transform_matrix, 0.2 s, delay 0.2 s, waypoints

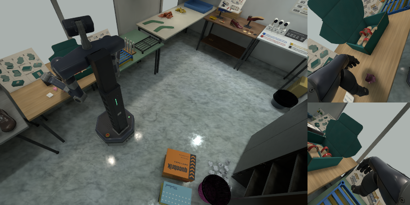R 441 -332 949, 45 21 -87, 78 37 50, 50, tips 15 14 124, 21 80 125, 4 79 125, -13 80 121, -27 82 109. L 377 235 885, 0 0 -100, -83 56 0, 83, tips 15 2 124, 21 -96 126, 4 -95 125, -12 -97 122, -27 -93 108. Base. Camera -930 407 1976, 36 -47 -80, -75 -66 5
right matrix: -0.430 0.783 0.449 0.441 0.903 0.374 0.212 -0.332 -0.002 0.497 -0.868 0.949; gripper: 0.050; thumb: 0.015 0.014 0.124; index: 0.021 0.080 0.125; middle: 0.004 0.079 0.125; ring: -0.013 0.080 0.121; little: -0.027 0.082 0.109
left matrix: -0.564 -0.826 0.000 0.377 -0.826 0.564 0.003 0.235 -0.003 0.002 -1.000 0.885; gripper: 0.083; thumb: 0.015 0.002 0.124; index: 0.021 -0.096 0.126; middle: 0.004 -0.095 0.125; ring: -0.012 -0.097 0.122; little: -0.027 -0.093 0.108
base: 0.000 0.000 0.000

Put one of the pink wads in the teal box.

right matrix: -0.428 0.786 0.446 0.441 0.904 0.373 0.210 -0.333 -0.001 0.493 -0.870 0.949; gripper: 0.049; index: 0.020 0.079 0.125; little: -0.028 0.082 0.109
left matrix: -0.564 -0.826 0.000 0.370 -0.826 0.564 0.003 0.229 -0.002 0.001 -1.000 0.845; gripper: 0.076; thumb: 0.015 -0.002 0.125; index: 0.021 -0.093 0.126; middle: 0.004 -0.093 0.125; ring: -0.012 -0.094 0.122; little: -0.028 -0.093 0.108
